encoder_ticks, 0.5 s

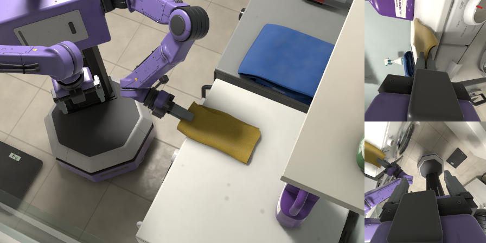R joints 138 10 74 83 101 111 -149, 423 32 297, 0 0 -100, 0 -100 0, 94. L joints 113 29 24 132 -96 -135 121, 441 323 15, 67 69 -28, -20 -19 -96, 8. Torso joints 705. Camera 1083 123 1448, -40 11 -91, 33 94 -3
3613,2159,2886,2995,3200,3306,354,94,3334,2376,2324,3551,961,512,3422,8,705

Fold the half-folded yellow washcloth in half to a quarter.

3613,2157,2886,2994,3200,3306,353,94,3569,2666,2365,3605,886,860,2880,7,705
